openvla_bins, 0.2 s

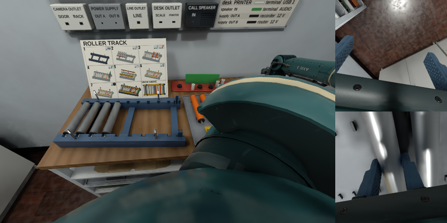R 459 -44 642, 1 70 71, 100 -6 5, 31. L -528 194 86, 0 70 71, -65 54 -53, 110. Base. Head -50 45. Camera 454, 0 -70 -71

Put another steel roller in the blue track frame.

127 112 111 128 128 128 45 128 128 128 128 128 128 255 128 128 128 128 128
